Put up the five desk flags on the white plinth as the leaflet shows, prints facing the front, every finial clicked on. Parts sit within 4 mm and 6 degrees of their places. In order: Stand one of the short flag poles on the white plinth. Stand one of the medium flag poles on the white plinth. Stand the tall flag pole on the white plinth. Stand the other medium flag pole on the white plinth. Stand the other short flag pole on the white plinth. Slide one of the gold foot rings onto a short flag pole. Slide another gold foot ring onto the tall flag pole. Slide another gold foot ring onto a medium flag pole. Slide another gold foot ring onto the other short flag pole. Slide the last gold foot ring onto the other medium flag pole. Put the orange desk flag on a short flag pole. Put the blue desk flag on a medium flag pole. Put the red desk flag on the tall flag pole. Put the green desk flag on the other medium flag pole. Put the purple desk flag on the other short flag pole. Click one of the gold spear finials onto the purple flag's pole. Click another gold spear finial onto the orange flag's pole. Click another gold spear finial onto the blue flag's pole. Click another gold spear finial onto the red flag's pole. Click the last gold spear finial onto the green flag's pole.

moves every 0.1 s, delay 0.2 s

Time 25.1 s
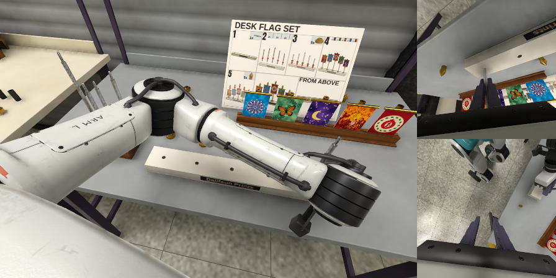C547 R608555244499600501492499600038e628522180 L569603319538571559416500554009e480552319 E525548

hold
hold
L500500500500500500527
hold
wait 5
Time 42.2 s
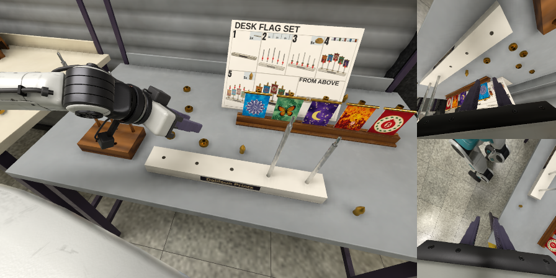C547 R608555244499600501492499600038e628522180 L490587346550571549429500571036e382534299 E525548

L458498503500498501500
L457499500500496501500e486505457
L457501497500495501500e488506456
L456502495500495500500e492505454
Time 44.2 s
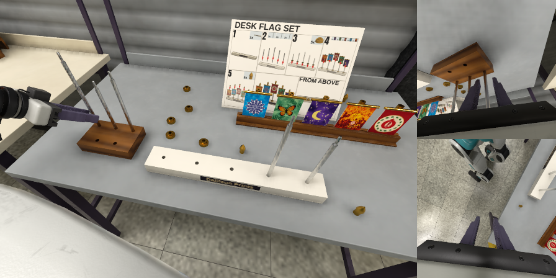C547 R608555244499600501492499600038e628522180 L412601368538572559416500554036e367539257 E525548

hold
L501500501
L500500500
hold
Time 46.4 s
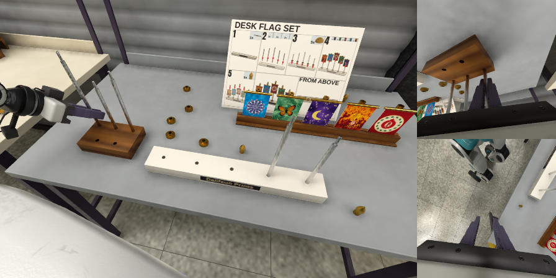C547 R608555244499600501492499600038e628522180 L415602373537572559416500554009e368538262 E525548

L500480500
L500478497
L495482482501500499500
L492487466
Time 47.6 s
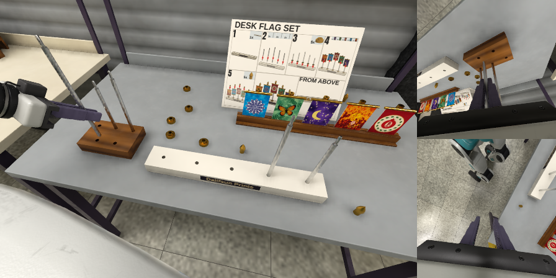C547 R608555244499600501492499600038e628522180 L430585350541571558418500558009e368539244 E525548

L547499494500508499500e500498532
L548499498500507500500e502497541
L547500501500505500500e505495547
L546501503500504500500
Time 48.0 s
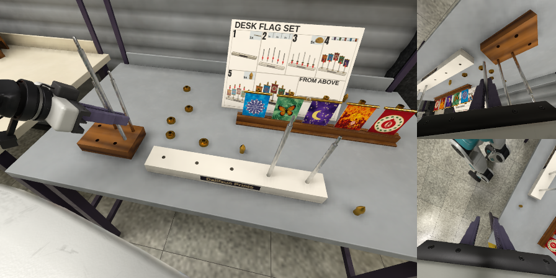C547 R608555244499600501492499600038e628522180 L450584346547570553425500566009e367538255 E525548

L546502504500503500500
L545502505500502499500
L544502502
L544502497500499500500
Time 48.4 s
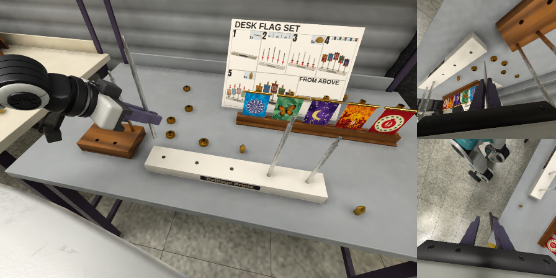C547 R608555244499600501492499600038e628522180 L471585347550571550429500571009e371535278 E525548

L544501493500497500500e533493550
L543501490500496500500e539491548
L542500486500495500500
L540500482500494500500
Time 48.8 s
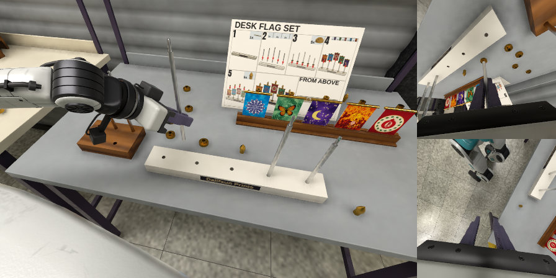C547 R608555244499600501492499600038e628522180 L491586346549571550428500570009e384534300 E525548

L537502479500493500500
L535504477500492500500
L534504475499492500500e569500528
L532503476499492500500e567499521
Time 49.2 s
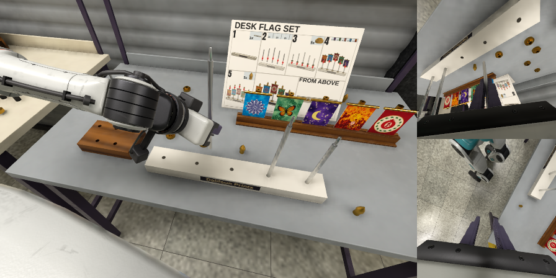C547 R608555244499600501492499600038e628522180 L509587339544571555422500563009e407532320 E525548

L520507484500495500500e544503511
L507511494
L499511500
L498507501
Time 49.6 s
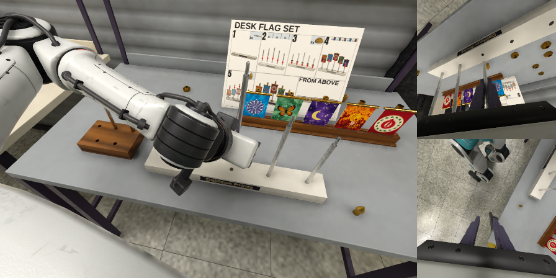C547 R608555244499600501492499600038e627522180 L521589329537571559416500554009e433533329 E525548

L500503500
L500501500
hold
hold
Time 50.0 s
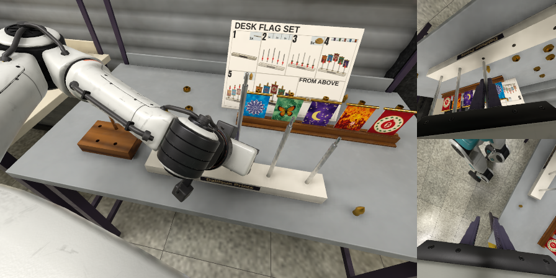C547 R608555244499600501492499600038e628522180 L521592329538571559416500554009e433535329 E525548

hold
L500501500
L500503500
L500505499
L500505500
L499505500
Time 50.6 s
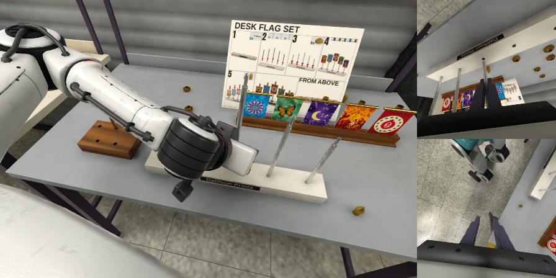C547 R608555244499600501492499600038e628522180 L521593329538571559416500554009e433535329 E525548

L499504500
L500503500
hold
L500501500
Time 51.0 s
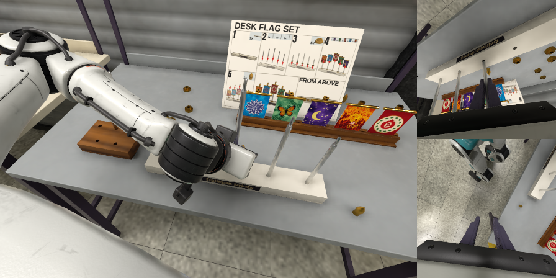C547 R608555244499600501492499600038e628522180 L521595329538571559416500554009e433537329 E525548

L499502500
L499503500
L499505500
L500500500500500500500
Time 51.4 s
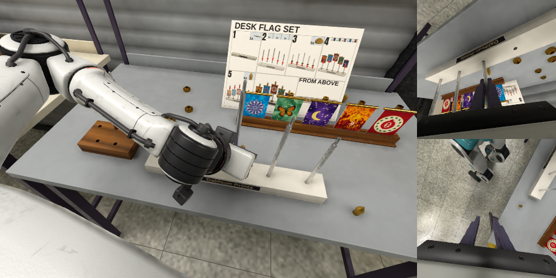C547 R608555244499600501492499600038e628522180 L521596329538571559416500554009e433537329 E525548

hold
hold
hold
hold
hold
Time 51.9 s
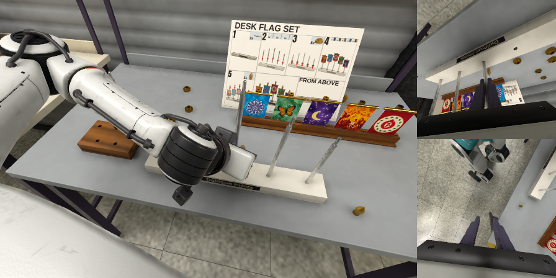C547 R608555244499600501492499600038e628522180 L521596329538571559416500554009e433537329 E525548

hold
L499500500
L499500499
hold
L500500499499500501500
L500501499
L500502499
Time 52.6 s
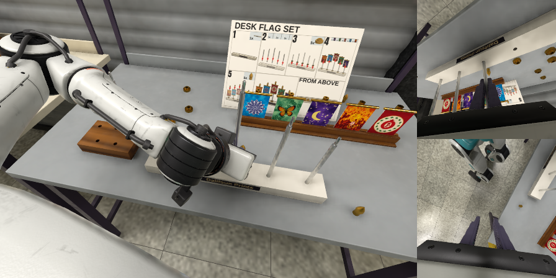C547 R608555244499600501492499600038e628522180 L521596329538571559416500554009e432537329 E525548

L500503500
L500504500
L500505500
L500506500
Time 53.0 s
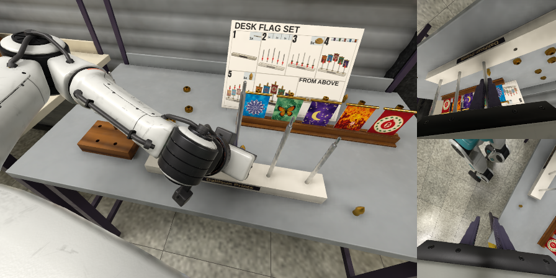C547 R608555244499600501492499600038e628522180 L521596329538571559416500554009e433538329 E525548

L500506500
L500505500
L500505500
L500505500
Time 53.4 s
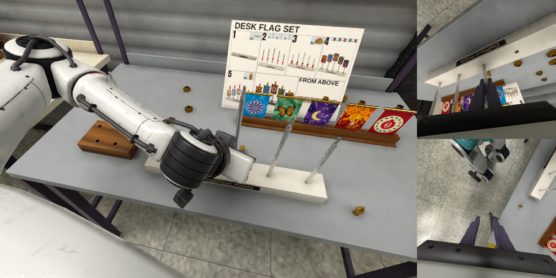C547 R608555244499600501492499600038e628522180 L521599329538572559416500554009e433539329 E525548

L500505500
L500506499
L500506499
L500505500
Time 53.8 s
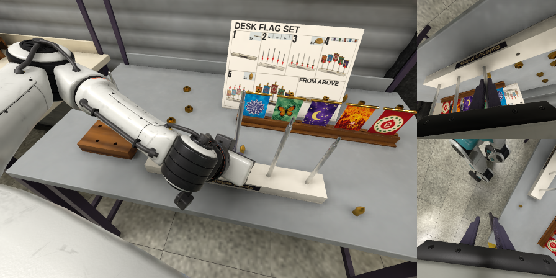C547 R608555244499600501492499600038e628522180 L521601329538572559416500554009e433541329 E525548

L500505500
L500504499
L500504499
L500500500
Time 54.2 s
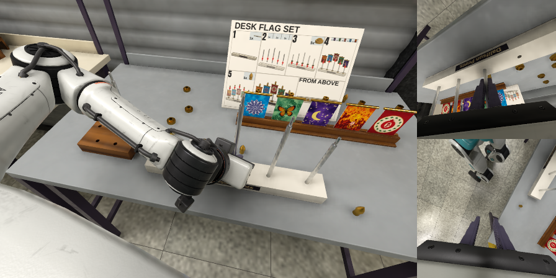C547 R608555244499600501492499600038e628522180 L521603329538571559416500554009e433542329 E525548

hold
hold
hold
hold
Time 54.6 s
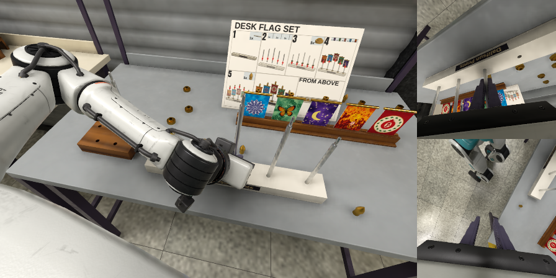C547 R608555244499600501492499600038e628522180 L521603329538572559416500554009e433542329 E525548

hold
L499500500500500500527
hold
hold
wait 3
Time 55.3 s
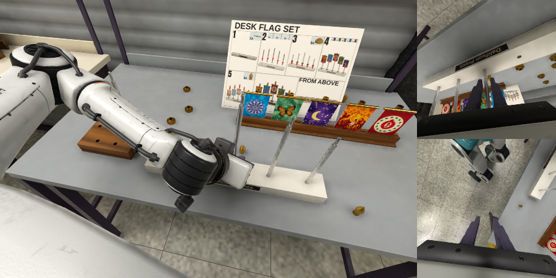C547 R608555244499600501492499600038e628522180 L521603329538572559416500554034e433542329 E525548

hold
hold
hold
hold
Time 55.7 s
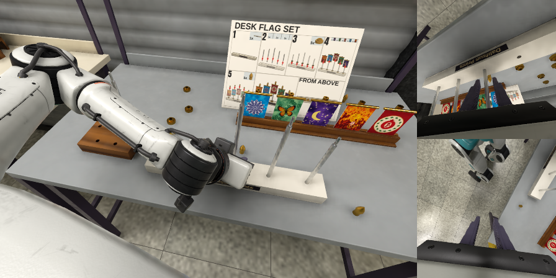C547 R608555244499600501492499600038e628522180 L521603329538572559416500554036e433542329 E525548

hold
hold
R500498500 L500501500
R500495500e500495500 Le501500499
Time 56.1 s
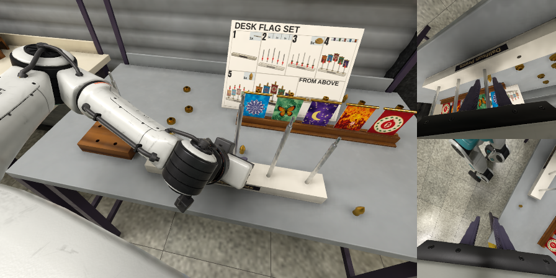C547 R608555244499600501492499600038e628522180 L521603329538572559416500554036e433542329 E525548

R500491500e500490500 Le501497499
R500487500e500486499 Le502494499
R500485500e500484500 Le502493499
R500483500e500483500 Le502492498
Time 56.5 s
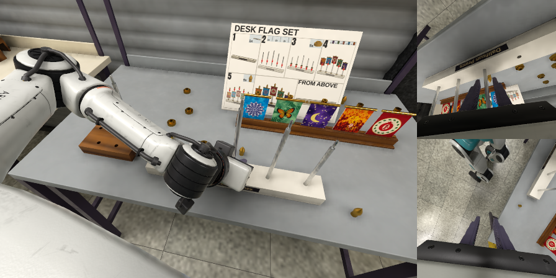C547 R608555244499600501492499600038e628523180 L521606329538572559416500554036e433545329 E525548

R500482500e500482500 L500501500e502492498
R500482500e500482500 Le502493498
R500483500e500483500 Le501493498
R500486500e500485500 L500499500e501493498
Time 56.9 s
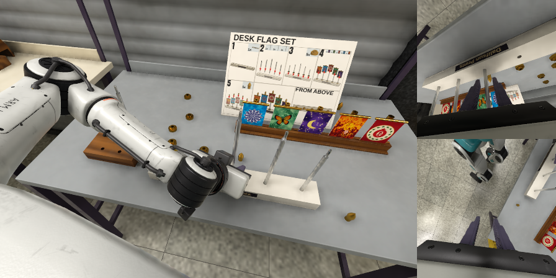C547 R608555244499600501492499600038e628523180 L521614329538572559416500554036e434549328 E525548

R500489500e500488500 Le501494498
R500493500e500492500
R500496500
hold
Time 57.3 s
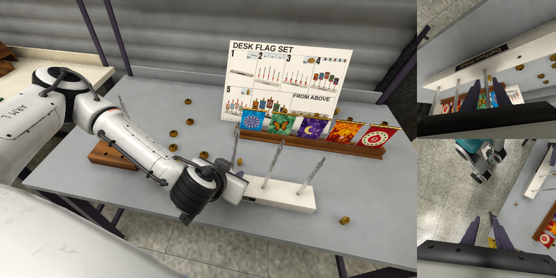C547 R608556244499600501492499600038e628523180 L521620329538572559416500554036e434552327 E525548

hold
R500500500
L500499500
hold
L496499494
L491497487
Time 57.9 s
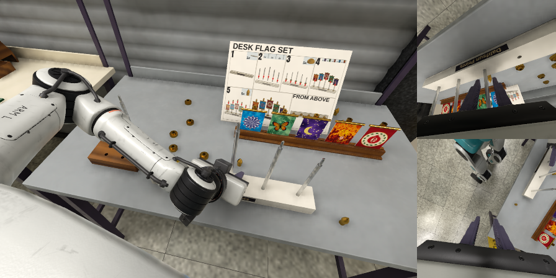C547 R608555244499600501492499600038e628522180 L521621329538572559416500554036e434552327 E525548

L486495481
L483493478e497502499
L475497489501501500500e479496497
L467503507501504499500e453488490
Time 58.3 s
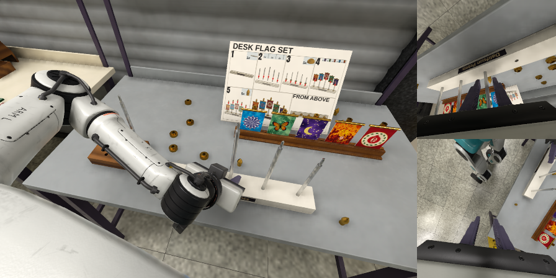C547 R608555244499600501492499600038e628522180 L517619324538572559416500554036e433553327 E525548

L467503520500506499500e438479484
L472499528500508500500e439474478
L473496530500508500500e443473472
L470496529500507500500
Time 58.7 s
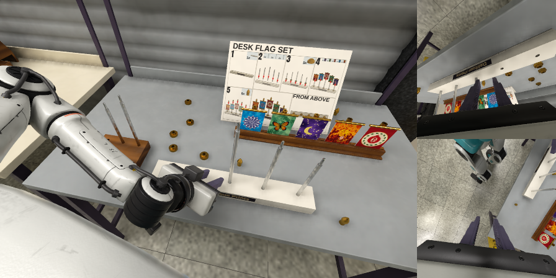C547 R608555244499600501492499600038e628522180 L505619325542571557419501559036e415548323 E525548

L464496523500505500500
L459496517
L457494513
L456492512500499500500
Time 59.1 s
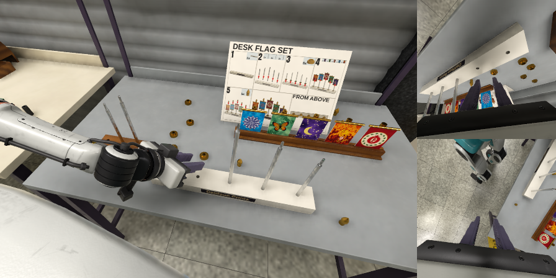C547 R608556244499600501492499600038e628522180 L491618337547571553426500567036e391539308 E525548

L456493510500497500500
L456495508500495500500
L455497507500493501500
L455498506500492501500
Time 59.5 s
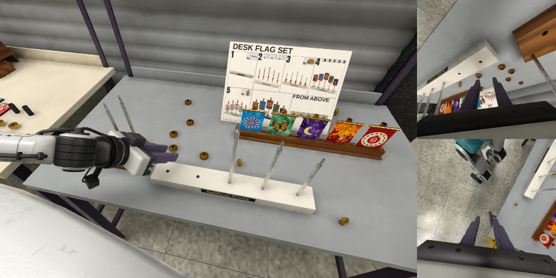C547 R608556244499600501492499600038e628522180 L472615343547571553425501566036e375537285 E525548

L455498506500492500500
L454498508500491500500
L460499516500491500500
L470501526500491500500
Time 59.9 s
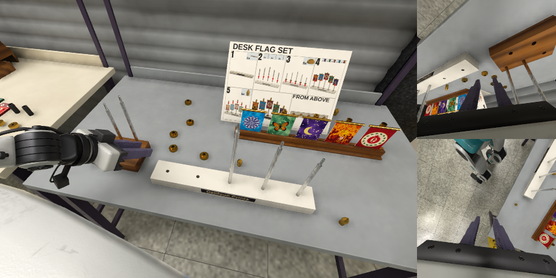C547 R608556244499600501492499600038e628522180 L451613346540571558418501557036e369534267 E525548

L487507531500493501500
L505514529
L511515525
L510511521
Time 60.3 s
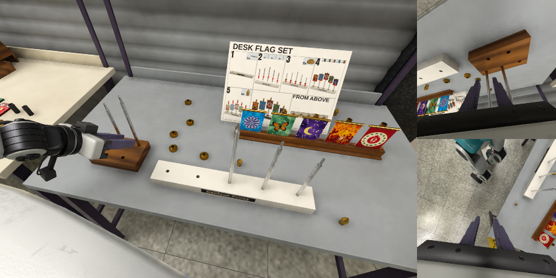C547 R608555244499600501492499600038e628522180 L439614356533571562411501546036e368533267 E525548

L508507516
L506504511
L503502506
hold
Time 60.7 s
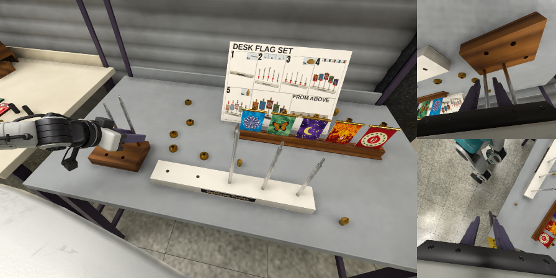C547 R608555244499600501492499600038e628522180 L443620365532571563411500546036e372536279 E525548

hold
L501499499500500500490
L501500499500500500464
L501500500
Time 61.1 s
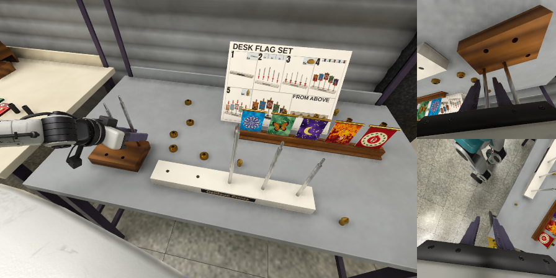C547 R608555244499600501492499600038e628522180 L444620367532571563411500546036e373536281 E525548

hold
hold
hold
hold
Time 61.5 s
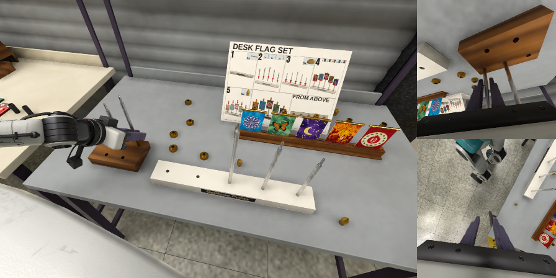C547 R608555244499600501492499600038e628522180 L444620367532571563411500546010e373536281 E525548

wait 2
L499494500
L499488500
L500484499
L500481499
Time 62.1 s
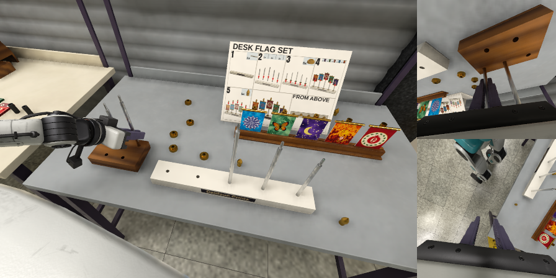C547 R608555244499600501492499600038e628522180 L444619367532571563411500546009e373536281 E525548

L501479500
L505479498500501500500
L517484487500505500500
L531491475501510499500e499502496
